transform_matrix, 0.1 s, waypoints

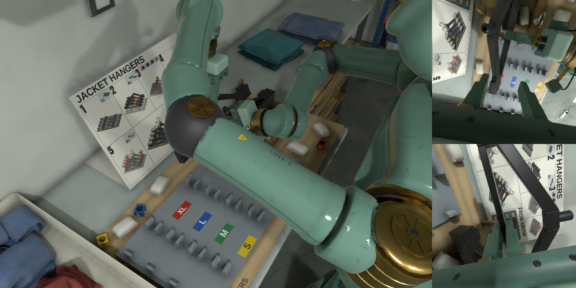R 533 -55 166, 90 1 -44, 44 0 90, 8. L 536 19 295, 0 0 -100, -100 0 0, 50. Base. Camera 132 580 807, 40 -60 -69, -84 -54 -1
right matrix: -0.007 0.437 0.899 0.533 1.000 0.004 0.005 -0.055 -0.002 0.899 -0.437 0.166; gripper: 0.008
left matrix: 0.001 -1.000 0.000 0.536 -1.000 -0.001 -0.001 0.019 0.001 0.000 -1.000 0.295; gripper: 0.050
base: 0.000 0.000 0.000

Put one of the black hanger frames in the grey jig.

right matrix: -0.009 0.180 0.984 0.529 1.000 0.001 0.009 -0.012 0.001 0.984 -0.180 0.164; gripper: 0.000
left matrix: 0.013 -1.000 -0.001 0.535 -1.000 -0.013 -0.001 0.019 0.001 0.001 -1.000 0.294
